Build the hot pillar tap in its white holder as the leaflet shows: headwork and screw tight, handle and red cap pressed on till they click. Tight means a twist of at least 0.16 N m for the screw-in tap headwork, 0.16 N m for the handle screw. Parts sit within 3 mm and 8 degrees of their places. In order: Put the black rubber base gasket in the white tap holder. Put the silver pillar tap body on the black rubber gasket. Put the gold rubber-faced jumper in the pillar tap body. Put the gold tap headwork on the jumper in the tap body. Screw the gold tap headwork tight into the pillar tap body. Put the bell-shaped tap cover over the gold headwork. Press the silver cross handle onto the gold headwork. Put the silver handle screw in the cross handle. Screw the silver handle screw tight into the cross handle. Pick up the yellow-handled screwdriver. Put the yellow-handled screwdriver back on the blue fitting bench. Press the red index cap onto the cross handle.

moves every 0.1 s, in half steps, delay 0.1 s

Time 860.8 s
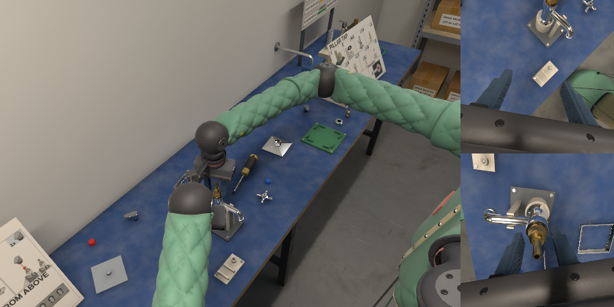C543 R483702423497600502404496527039e577657507 L479681379505591540600498492070e482660232

R502496499500406500500
R503496501500404500500
R503496501501406502500
R503496501499404503500
R503496501500404500500
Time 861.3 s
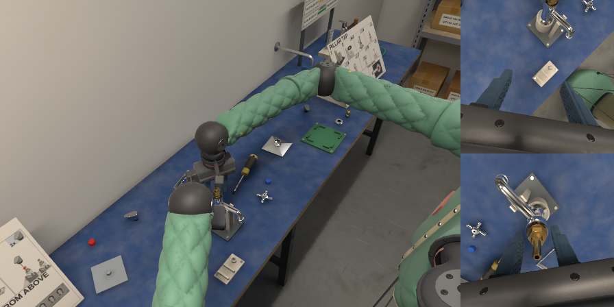C543 R483702423496600500413496450039e577655507 L479681379505591540600498492070e482660232

R503498501500406500500
R504498498500406500500
R504498500500404500500
R503496501500406500500
R503496501500406500500
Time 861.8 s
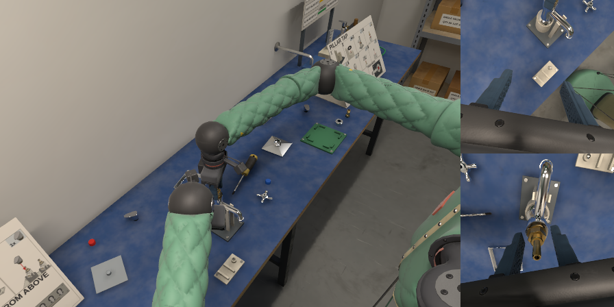C543 R483702423497600497473496404039e577654507 L479681379505591540600498492070e482660232

R503496501500406500500
R504496500500404500500
R504498500498404501500
R502498499498406501500
R503498501500406500500
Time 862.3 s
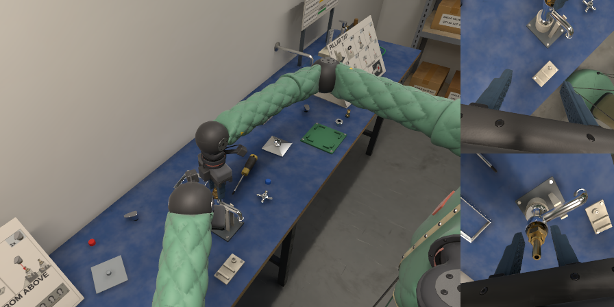C543 R483702423501600496563496422039e578653507 L479681379505591540600498492070e482660232

R503496501501414502500
R503496501501448502500
R503496501500482500500
hold
R502498499500500500500
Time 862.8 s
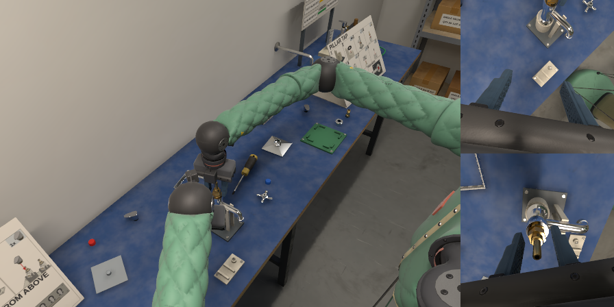C543 R483702423503600497595496469039e578652507 L479681379505591540600498492070e482660232

hold
hold
R504496500500500500497
hold
R503496501500500500497
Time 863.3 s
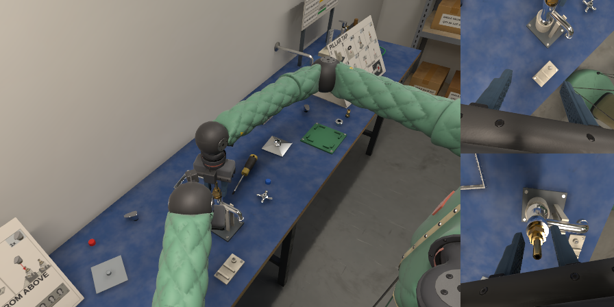C543 R483702423503600497595496469039e577652507 L479681379505591540600498492070e482660232

R503496501500500500497
R503496501500500500497
R503498501500500500497
R503498501500500500497
R504498498498500501497
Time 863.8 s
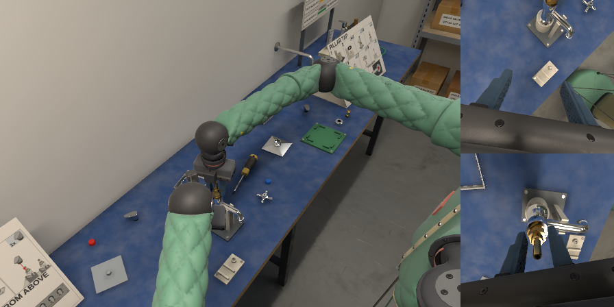C543 R483702423504600497595496470030e577652507 L479681379505591540600498492070e482660232

R504496498498500501497
R503496501500500500497
R503496501501500502497
hold
R503496501500500500497
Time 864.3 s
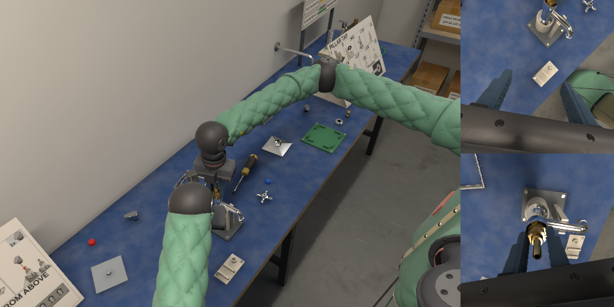C543 R483702423504600497595496470025e578652507 L479681379505591540600498492070e482660232

hold
hold
hold
hold
R503496501501508502500
R503496501500538500500
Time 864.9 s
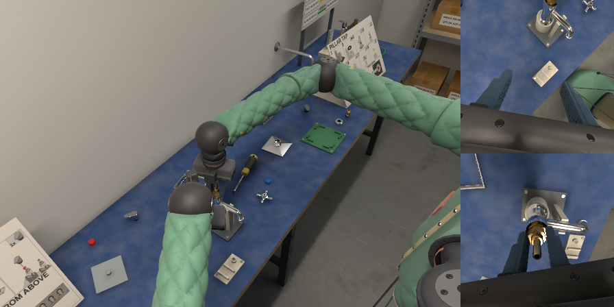C543 R483702423503600497595496469025e578652507 L479681379505591540600498492070e482660232

R503496501500566500500
R503496501500580500500
R503496501500582500500
R503496501500580500500
R504496500500582500500
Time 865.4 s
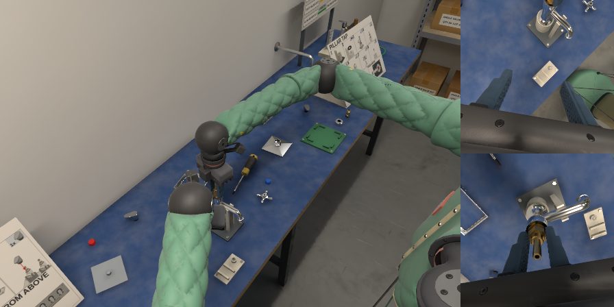C543 R483702423501600496560496420025e578653507 L479681379505591540600498492070e482660232

R504496500500582500500
R504496500500582500500
R504496500500582500500
R503496501500580500500
R503496501500580500500
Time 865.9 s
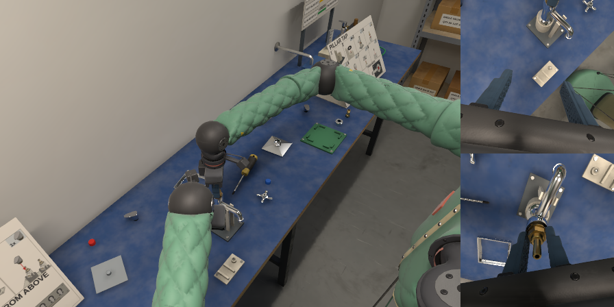C543 R483702423498600496489496401025e578655507 L479681379505591540600498492070e482660232

R503496501500584500500
R504496500500584500500
R504496500500582500500
R504496500500582500500
R504498500500582500500
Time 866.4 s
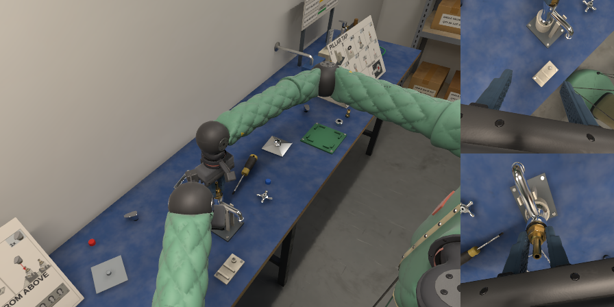C543 R483702423496600498424495435025e578656507 L479681379505591540600498492070e482660232

R504498500500582500500
R504496498500580500500
R504498498499580498500
R504498498499582498500
R504498500500576500500
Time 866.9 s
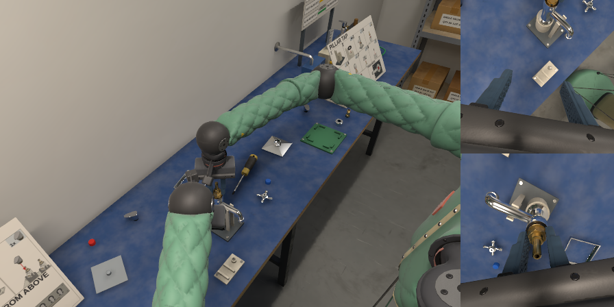C543 R483702423495600501400495495025e578659507 L479681379505591540600498492070e482660232

R503496501500546500500
hold
hold
R503498501500500500514
hold
hold
